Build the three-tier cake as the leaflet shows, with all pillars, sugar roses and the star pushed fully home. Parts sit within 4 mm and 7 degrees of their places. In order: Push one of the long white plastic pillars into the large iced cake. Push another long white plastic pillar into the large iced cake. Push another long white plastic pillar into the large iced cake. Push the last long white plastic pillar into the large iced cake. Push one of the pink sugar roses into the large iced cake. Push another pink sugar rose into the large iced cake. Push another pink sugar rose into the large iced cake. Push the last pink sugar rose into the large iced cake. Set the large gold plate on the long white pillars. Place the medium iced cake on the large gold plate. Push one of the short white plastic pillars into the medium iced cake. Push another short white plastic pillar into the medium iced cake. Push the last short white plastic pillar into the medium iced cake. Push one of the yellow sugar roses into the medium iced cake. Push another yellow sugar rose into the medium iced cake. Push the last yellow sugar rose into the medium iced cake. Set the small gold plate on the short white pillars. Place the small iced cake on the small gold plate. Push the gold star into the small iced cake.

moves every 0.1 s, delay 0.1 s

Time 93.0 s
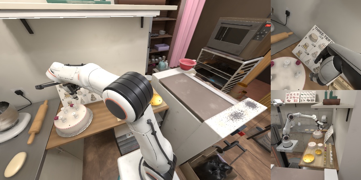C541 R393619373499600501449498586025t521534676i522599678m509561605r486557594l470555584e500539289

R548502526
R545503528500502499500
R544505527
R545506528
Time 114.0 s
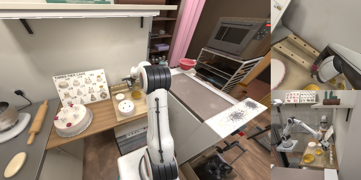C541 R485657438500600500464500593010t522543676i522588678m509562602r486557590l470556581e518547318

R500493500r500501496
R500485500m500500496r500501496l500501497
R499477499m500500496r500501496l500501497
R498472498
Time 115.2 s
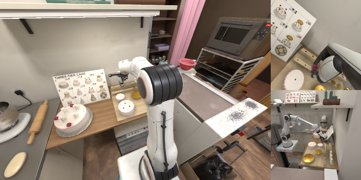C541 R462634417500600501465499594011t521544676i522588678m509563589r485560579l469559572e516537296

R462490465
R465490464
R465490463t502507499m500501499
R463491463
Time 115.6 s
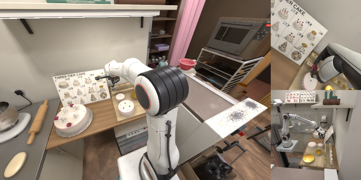C541 R446630402501600501464499593011t521544676i522588678m509563589r485560579l469559572e515535288

R462493462
R463494462
R464495463
R464496464499499500500
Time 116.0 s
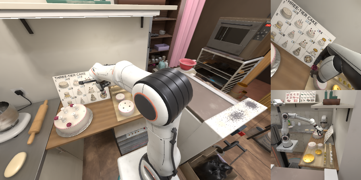C541 R429627385501600501464499593012t522543677i522588678m509564589r485560579l469559572e514534283

R464497464
R464498464499499501500
R466501465
R469504468
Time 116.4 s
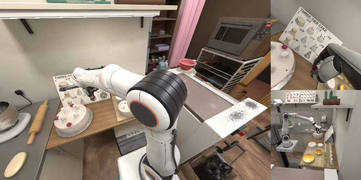C541 R413626370500600501463499593012t522543677i522588678m509564588r485560579l469559572e510535282

R472506472
R476507477
R483510482
R490512488
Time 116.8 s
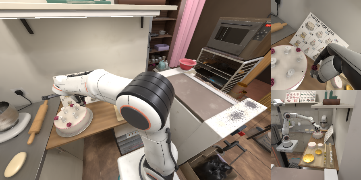C541 R401630358501600501463499593012t522543677i522588678m509564588r485560579l469559572e505536282

R495512494
R499510499
R501505500
hold
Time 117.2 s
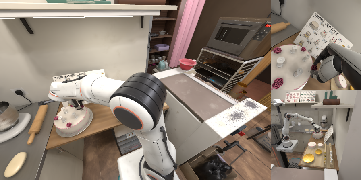C541 R398635356500600500463500593012t522543677i522588678m509564589r485560579l469559572e503537283

Rt500508498
hold
hold
hold
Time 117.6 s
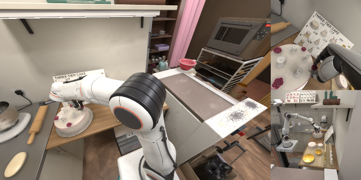C541 R398635356500600500463500593011t522544677i522588678m509564588r485560579l469559572e503537283

R502499501
hold
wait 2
R501500499
R501501498
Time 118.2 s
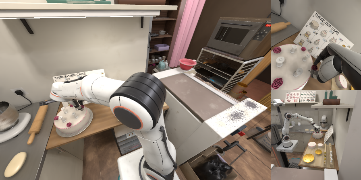C541 R399635356500600500463500593011t522544677i522588678m509564588r485560579l469559572e503537283

R500503497
R500504497
R500504498
R501503499
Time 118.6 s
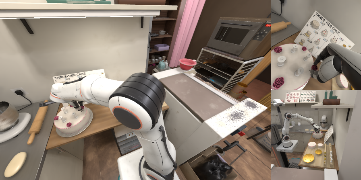C541 R398637355500600500463500593011t522544677i522588678m509564588r485560579l469559572e502537283

R502502500
R502501501
R502502501
R501503500
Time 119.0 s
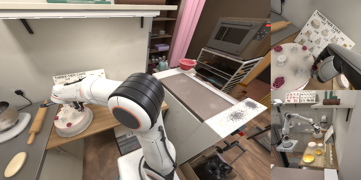C541 R398638356500600500463500593011t522544677i522588678m509564588r485560579l469559572e502537283

R502504499
R502504499
R502504499
R501504500
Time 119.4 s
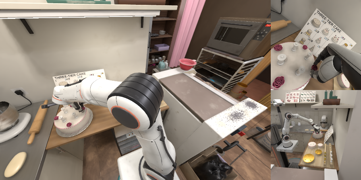C541 R399640355500600500463500593011t522544677i522588678m509564588r485560579l469559572e501537283

R501504500
R501504500
R502504499
R502504499
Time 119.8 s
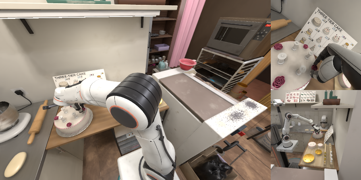C541 R398642355500600500463500593011t522544677i522588678m509564588r485560579l469559572e501537284

R502503500
R501504500
R501503500
hold
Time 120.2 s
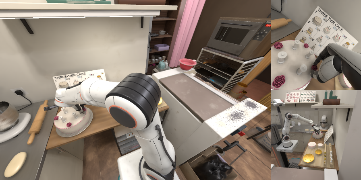C541 R398644355500600500463500593011t522544677i522588678m509564588r485560579l469559572e500538284

R501499500
hold
hold
hold
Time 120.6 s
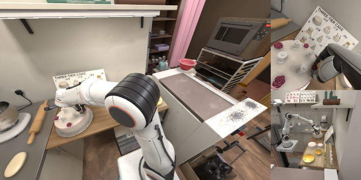C541 R398644356500600500463500593011t522544677i522588678m509564588r485560579l469559572e500538284

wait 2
R502499499t500505499i500495499
Rt500501500i500499500
R502498500t500499500i500501500
Rt500498500i500501500
R501499500t500498500i500502500
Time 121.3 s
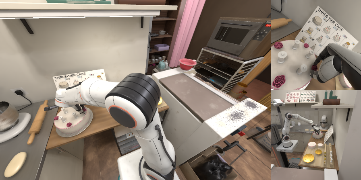C541 R399644355500600500463500593014t522542677i522589678m509564588r485560579l469559572e500538284

Rt500498500i500502500
Rt500494500i500507500m500498504r500499502l501498503
Rt500493500i500509500m500499506r500499505l501496504
Ri499506500m500499511r501496507l501498508
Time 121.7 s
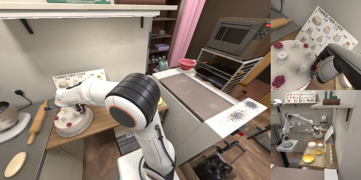C541 R399644355500600500463500593020t522537677i522594678m509563591r486559581l469558574e500538284

Rt500498500m500498510r500498509l501499505
Rm500500504l501500503
Rm499500503r500501505l500500502
R501496500m499500503r500500503l500500502
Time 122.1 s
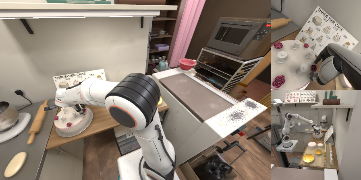C541 R399644355500600500463500593025t522534677i521599678m509562600r486557591l470556580e500538284

R502490500m500500503r500500503l500500502
R505484501m500501503l501500502
R514482503l501500502
R526483507500499500500
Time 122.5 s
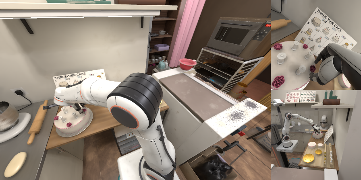C541 R400640356500600500463500593025t522534677i521599678m509562604r486557594l470556583e504536283

R540487510500498500500m500500501
R549490513500497500500
R553493516500497500500
R554495518500497500500
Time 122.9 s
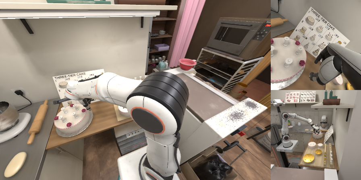C541 R418635361500600501460499591025t522534677i521599678m509562605r486557594l470556584e518533277

R554496517500496499500
R555498515500496499500
R554501514500497499500
R554503514500497499500
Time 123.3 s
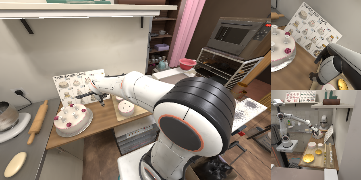C541 R441634368499600500454499589025t522534677i521599678m509562605r486557594l470556584e528532269

R551503515500497499500
R551503515500497499500
R552503516500497499500
R553504517500496499500
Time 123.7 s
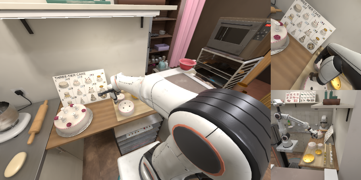C541 R463635375499600500450499587025t522534677i521599678m509562605r486557594l470556584e530533264

R553506517500496499500
R551506516500497499500
R551506515500497498500
R552505514500496498500
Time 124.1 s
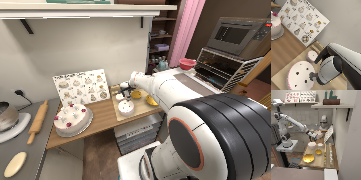C541 R486638382499600500446499584025t522534677i521599678m509562605r486557594l470556584e527532265

R554506514500496499500
R555508514500496499500
R554510516500497499500
R552509518500497499500
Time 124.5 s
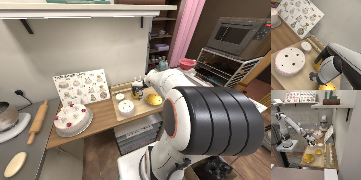C541 R509641389499600500440499580025t522534677i521599678m509562605r486557594l470556584e527532274

R550509517500496498500
R549510515500496498500
R548510512500497499500
R543510510500498499500
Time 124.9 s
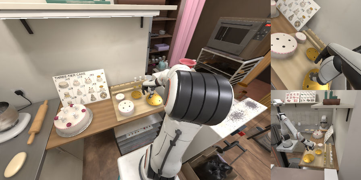C541 R531645396499600500436499577025t522534677i521599678m509562605r486557594l470556584e532534287

R532512507
R521512504
R512511502500500499500
R505507501
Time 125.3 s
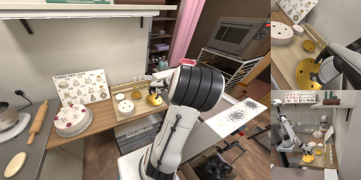C541 R544650399499600500435499576025t522534677i521599678m509562605r486557594l470556584e536536294

hold
hold
hold
hold
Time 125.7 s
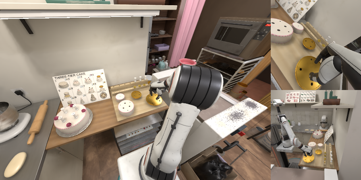C541 R545651400500600500435500576025t522534677i521599678m509562605r486557594l470556584e537536295

hold
hold
R499500499
hold
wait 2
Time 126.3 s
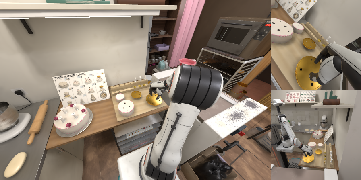C541 R545652400500600500435500576025t522534677i521599678m509562605r486557594l470556584e536536295

Rt500499500i500502500
Rt499483502i500522499m499503509r500500504l500499501
Rt499454499i500553490m497531542r498510531l501498516
Rt499432484i501565479m495583552r495552561l496520552
Rt500436473i508559472m497612529r494606549l489578559
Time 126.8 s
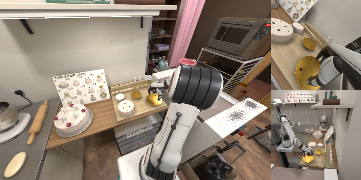C541 R545652400500600500435500576114t521488676i522651669m506596650r483570632l470555609e537536295

Rt500461475i505533479m500588499r498613512l485617517
Rt501482485i506515489r502573486l489593482
Rm501513493l498542474
Rt501498497r501508495l501512487
